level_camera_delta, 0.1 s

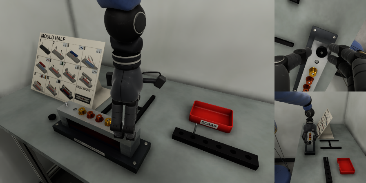R -23 308 314, 0 100 0, -20 0 -98, 39, tips 0 -32 177, 15 29 178, -15 29 178. Base. Camera 435, 0 54 84, 100 1 0

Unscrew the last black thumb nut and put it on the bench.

R501500500500550500500t500500500i500500500m500500500 B500500500
